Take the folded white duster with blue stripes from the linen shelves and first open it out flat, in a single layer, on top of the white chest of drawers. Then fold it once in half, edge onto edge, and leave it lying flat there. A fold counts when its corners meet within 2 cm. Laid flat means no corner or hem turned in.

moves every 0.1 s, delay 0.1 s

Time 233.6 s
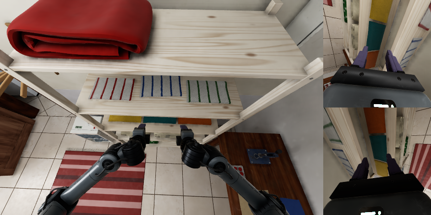C563 R529650297499578563501563422052e594644218 L476650299500578562500438578052e412644219 E500563

R501482541492501500500 L499481542493499501500
R501495548487500500500 L499495548488500501500
R500501551485500500500 L500502550485500500500
R499504550484500499500 L500504550484499500500
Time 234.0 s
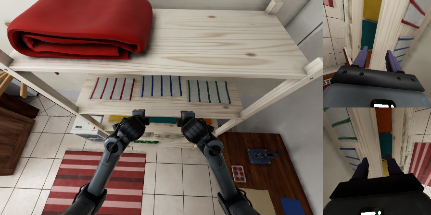C563 R529644316499586551501551414052e562648227 L476644317500586551499449586052e441647228 E500563

R500505550484500499500 L501505548484499500500
R500506550483501500497 L500506547483500501497
R500507549483501500497 L500507546483500501497
R499507549483500499500 L500507546483500500500
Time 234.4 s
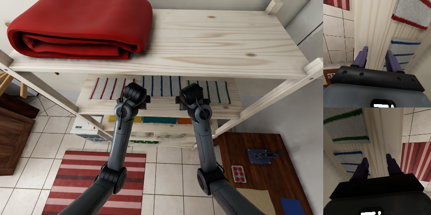C563 R529646335499595530501530405052e551640244 L476646335500595530499470595052e452639245 E500563

R500507546484500499497 L500507543484500500500
R500505541486501500500 L500505539486499500500
R501504530490501500500 L500504529490499500500
R501503521494500500500 L499503520494500501500
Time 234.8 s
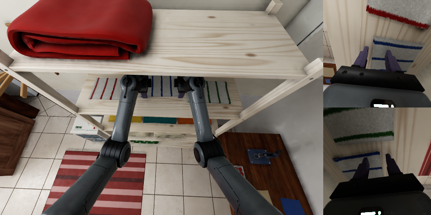C563 R528649356500600503501503400049e547618271 L476649355501600503499497600049e457617270 E500563

R501503510 L498502510
L498500504
hold
hold
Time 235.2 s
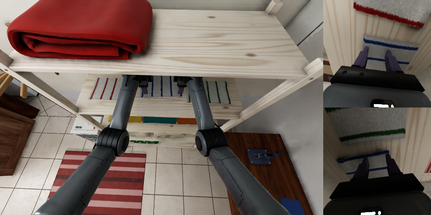C563 R528650360500600500502500400049e547614274 L476650359500600500500500600049e456613273 E500563

hold
hold
R500501501 L499501500
R499502502 L497502500500499500500
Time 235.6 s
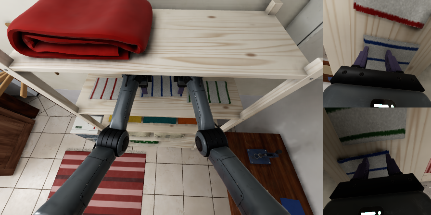C563 R528650360500600500501500400049e547614274 L476650359500600500499500600049e456613273 E500563

R499503502 L496503501
R498503502 L496503501500499500500
R498503503500499500500 L496503501
R498503503 L495503501500499500500
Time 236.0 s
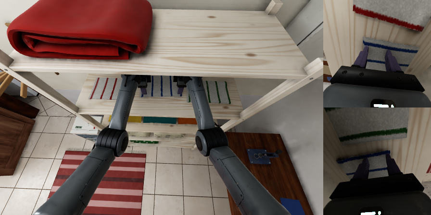C563 R528651360500600500501500400049e547613274 L474651359500600500498500600049e455613273 E500563

R498503502 L495503501
R498503502 L495503500500499500500
R499504502500499500500 L496504500
R499505501 L498505500
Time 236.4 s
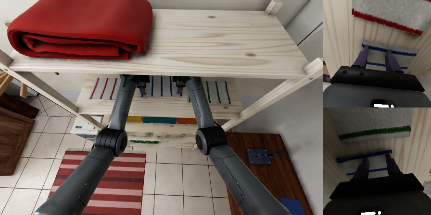C563 R527653362500600500502500400049e547611275 L472653360500600500497500600049e454614273 E500563

R500505500 L499506500
R500505500 L499506500
R500505501 L500505500
R500500500 L500500500
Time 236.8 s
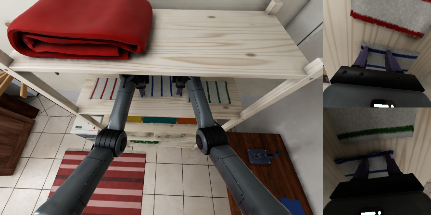C563 R526655362500600500503500400049e547611275 L471654360500600500497500600049e454614272 E500563

hold
hold
R500500500
hold
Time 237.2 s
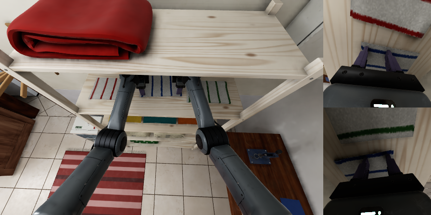C563 R526654362500600500503500400049e547612275 L471654360500600500497500600049e454614273 E500563

hold
R500501500 L499501500
R500502500 L499502500
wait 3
R500502500
R500502500500500500490 L500502499500499500490
R500502500500500500490 L500502500500499500490
R500502500500500500490 L500502500500500500490
hold
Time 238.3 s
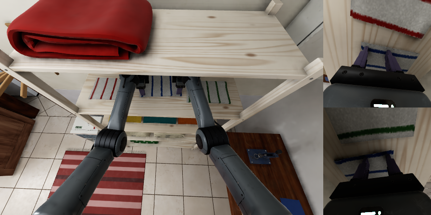C563 R526655362500600500503500400049e547611275 L471654360500600500496500600049e454614273 E500563

R500502499500500500490 L500502499500500500490
R500502499500500500490 L500502499500500500490
R500502499500500500490 L500502499500500500490
R500502499500500499490
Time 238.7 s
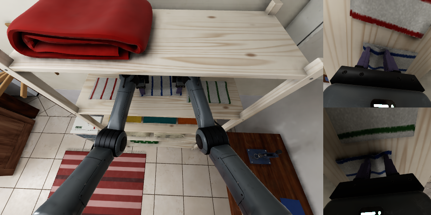C563 R526655362500600500503500400039e547611275 L471654360500600500496500600039e454614272 E500563

hold
R500502499500500500490 L500502499500500500490
R500502499500500501490 L500502499500500500490
R500502499500500500490 L500502499500500500490
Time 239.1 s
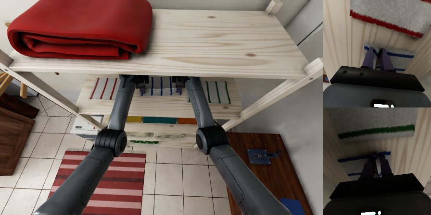C563 R526655362500600500503500400020e547611275 L471654360500600500496500600021e454614272 E500563

R500502499500500500490 L500502499500500500490
R500502500500500500495 L500502500500500500494
R500502500499500500495 L500502500500500500495
hold
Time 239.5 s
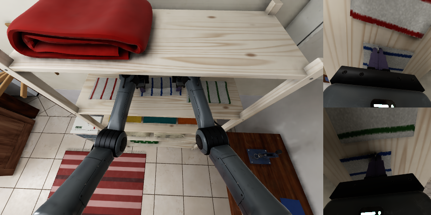C563 R526655362500600500503500400003e547611275 L471654360500600500496500600003e454614272 E500563

hold
R500502499
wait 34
R500498496504500500500 L500497496503500500500
R500492492509501500500 L500492493508500500500
